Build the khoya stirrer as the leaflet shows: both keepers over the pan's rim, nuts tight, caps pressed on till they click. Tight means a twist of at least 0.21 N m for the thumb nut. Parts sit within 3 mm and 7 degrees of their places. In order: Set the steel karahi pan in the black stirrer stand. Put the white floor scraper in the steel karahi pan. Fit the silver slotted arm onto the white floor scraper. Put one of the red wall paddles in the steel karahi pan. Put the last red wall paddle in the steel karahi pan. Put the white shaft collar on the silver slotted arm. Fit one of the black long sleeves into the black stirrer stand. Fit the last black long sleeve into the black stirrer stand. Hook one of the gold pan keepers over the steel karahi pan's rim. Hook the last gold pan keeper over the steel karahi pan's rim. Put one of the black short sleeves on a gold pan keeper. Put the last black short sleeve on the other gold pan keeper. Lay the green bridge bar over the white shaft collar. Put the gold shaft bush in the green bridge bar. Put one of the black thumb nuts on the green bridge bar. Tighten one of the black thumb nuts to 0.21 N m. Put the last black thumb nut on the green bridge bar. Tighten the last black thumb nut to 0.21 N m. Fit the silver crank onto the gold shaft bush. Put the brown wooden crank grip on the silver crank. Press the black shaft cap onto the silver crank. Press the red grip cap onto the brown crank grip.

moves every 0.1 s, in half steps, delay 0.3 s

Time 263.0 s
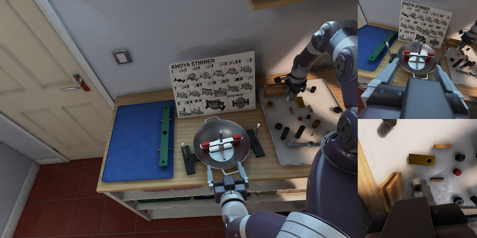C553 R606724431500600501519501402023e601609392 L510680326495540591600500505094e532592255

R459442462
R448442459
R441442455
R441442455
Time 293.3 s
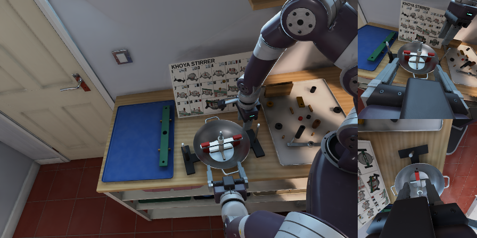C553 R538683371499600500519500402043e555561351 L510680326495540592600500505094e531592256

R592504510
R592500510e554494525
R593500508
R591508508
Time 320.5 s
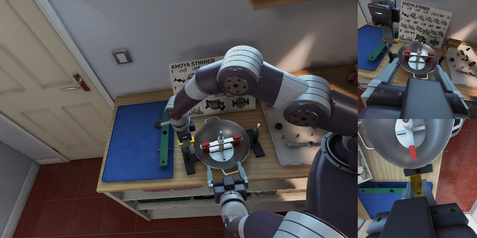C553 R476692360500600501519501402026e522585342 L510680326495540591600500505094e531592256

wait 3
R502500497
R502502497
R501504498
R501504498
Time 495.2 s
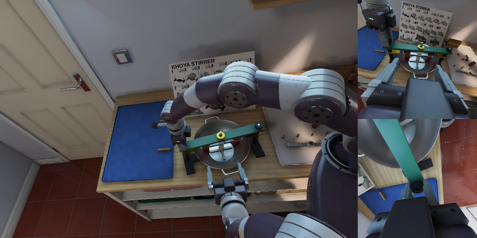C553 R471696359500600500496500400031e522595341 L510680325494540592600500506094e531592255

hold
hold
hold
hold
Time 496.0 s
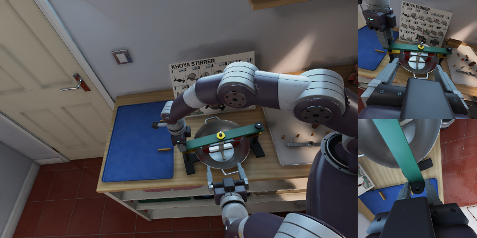C553 R471697359500600500496500400040e522595341 L510680325494540592600500506094e531592255

R501496498500410500500
R501498498500402500500
R503498500500400500500
R503498500500400500500
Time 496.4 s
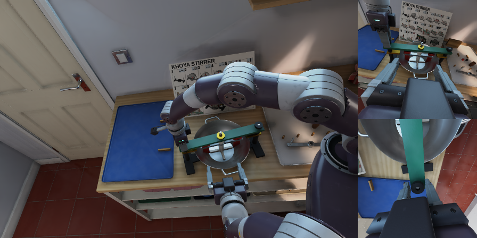C553 R471697359500600500536500407040e522595341 L510680325494540592600500506094e531592255

R501498498500400500500
R502498497500398500500
R502498497500398500500
R502498497500400500500
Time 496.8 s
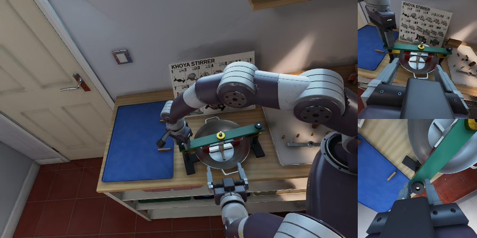C553 R471697360500600500589500455040e522595341 L510680325494540592600500506094e531592255

R500496497500400500500
R500496497500398500500
R501498498500400500500
R504498498501400498500
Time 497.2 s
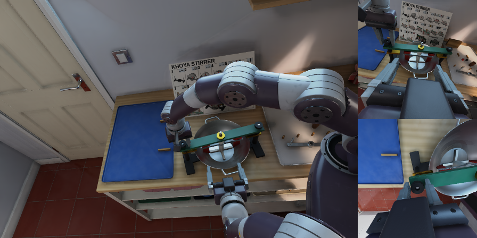C553 R471697359500600500596500529040e522595341 L510680325494540592600500506094e531592255

R504498498501400498500
R501498498500398500500
R501498498500400500500
R501498498500400500500
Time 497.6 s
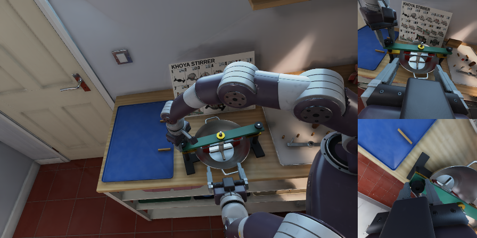C553 R471697359500600500551500586040e522595341 L510680325494540592600500506094e531592255

R501498498500400500500
R503498500500398500500
R504498498500398500500
R502498497500398500500
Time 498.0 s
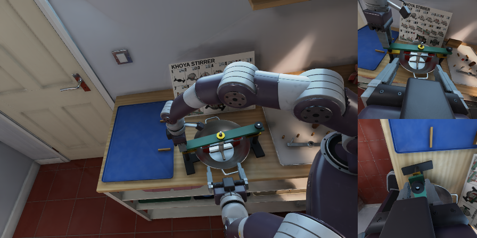C553 R471697359500600500478500598040e522595341 L510680325494540592600500506094e531592255

R501496498500400500500
R501496498500400500500
R501498498502400501500
R501498498502398501500
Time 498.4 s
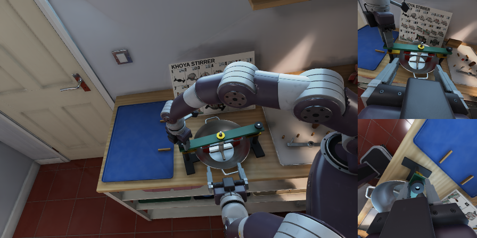C553 R471697359500600500417500556040e522595341 L510680325494540592600500506094e531592255

R502498497500400500500
R502498497500402500500
R501498498500404500500
R501498498500420500500
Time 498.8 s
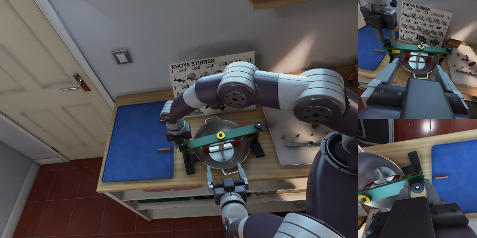C553 R471696360500600500401500484040e522595341 L510680325494540592600500506094e531592255

R501498498500442500500
R501496498500470500500
R501496498502490501500
hold
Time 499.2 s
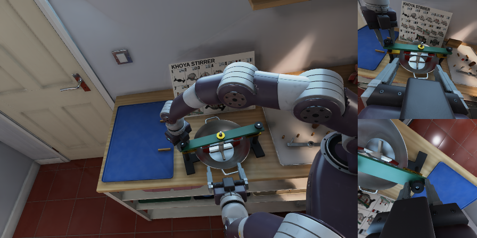C553 R471697359500600500430500428040e522595341 L510680325494540592600500506094e531592255

hold
R504498498500502500493
Re492498504
hold
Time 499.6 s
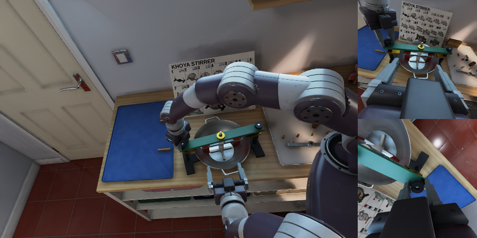C553 R471696359500600501437500422040e522595340 L510680325494540592600500506094e531592255

R501498498500500500504
R501498498500500500504
R501498498500500500504
R501498498500500500504
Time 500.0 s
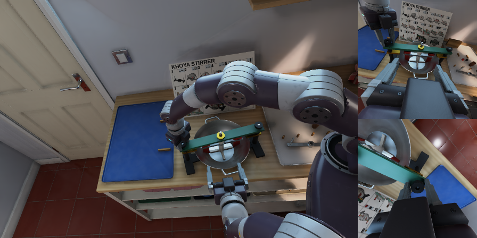C553 R471696359500600500437500423033e521594341 L510680325494540592600500506094e531592255

R501498498500500500504
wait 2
R501498498500518500500
R501498498500540500500
R501498498500562500500
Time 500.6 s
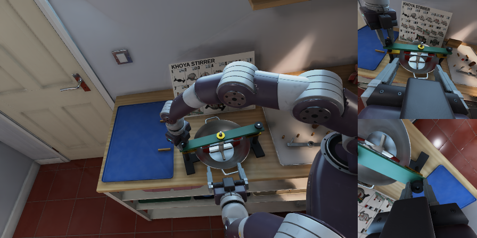C553 R471696359500600500437500423031e521595341 L510680325494540592600500506094e531592255

R501498498500580500500
R501498498500588500500
R501498498500588500500
R501498498502588501500
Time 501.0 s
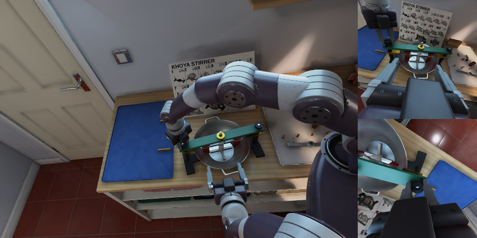C553 R471696359500600500418500442031e521595341 L510680325494540592600500506094e531592255

R501496498502588501500
R501498498500588500500
R501498498500588500500
R501498498502590501500
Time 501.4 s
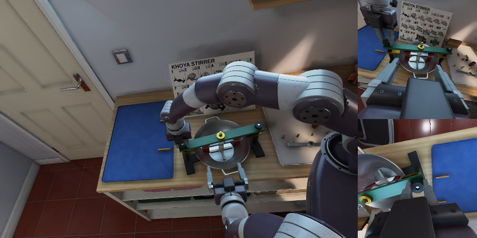C553 R471696360500600500400500504031e521595341 L510680325494540592600500506094e531592255

R500498497500590500500
R500498497500588500500
R500498497502588501500
R500498497502588501500
